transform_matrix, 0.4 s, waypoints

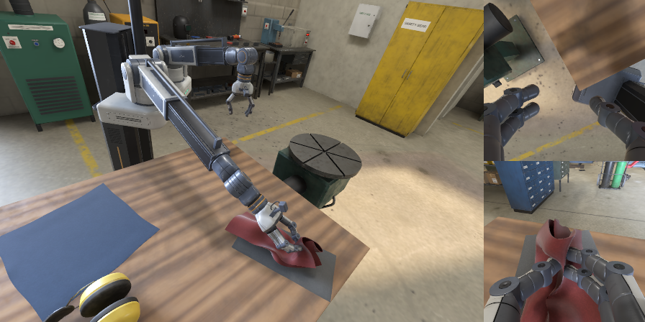R 712 -775 57, 79 -43 -44, -47 -88 4, 1, tips 0 -11 145, 12 8 146, -12 4 146. L 483 -185 172, 0 0 -100, -97 -23 0, 58, tips 0 38 146, 12 -37 147, -12 -37 146. Camera 500 -1153 609, 3 80 -60, 99 7 14
right matrix: 0.401 -0.468 0.788 0.712 -0.176 -0.883 -0.435 -0.775 0.899 0.036 -0.436 0.057; gripper: 0.001; thumb: 0.000 -0.011 0.145; index: 0.012 0.008 0.146; middle: -0.012 0.004 0.146
left matrix: 0.228 -0.974 -0.004 0.483 -0.974 -0.228 -0.001 -0.185 0.000 0.004 -1.000 0.172; gripper: 0.058; thumb: 0.000 0.038 0.146; index: 0.012 -0.037 0.147; middle: -0.012 -0.037 0.146

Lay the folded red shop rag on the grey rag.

right matrix: 0.376 -0.475 0.795 0.712 -0.159 -0.879 -0.450 -0.774 0.913 0.043 -0.406 0.039; gripper: 0.000; thumb: 0.000 0.015 0.130; index: 0.012 -0.011 0.136; middle: -0.012 -0.016 0.135
left matrix: 0.228 -0.974 -0.004 0.483 -0.974 -0.228 -0.001 -0.185 0.001 0.004 -1.000 0.172; gripper: 0.059; thumb: 0.000 0.039 0.146; middle: -0.012 -0.037 0.147
